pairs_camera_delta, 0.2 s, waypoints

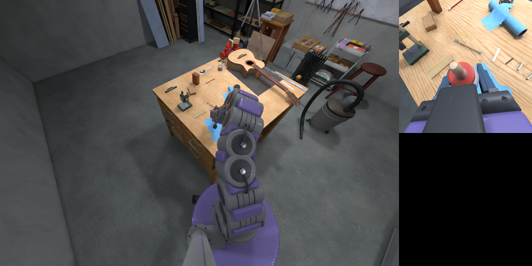R 123 -167 1042, -1 -31 95, 100 -2 0, 53. Base. Head -4 58. Camera 1851, 0 -53 -85

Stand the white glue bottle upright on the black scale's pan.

position x=+2 y=-25 z=-47 rotation rx=+0.1 ry=+0.1 rz=-0.1 grip=-5 | base forward=+0 left=+0 turn_left=+0.0 | head pan=-0.3 tilt=-0.1
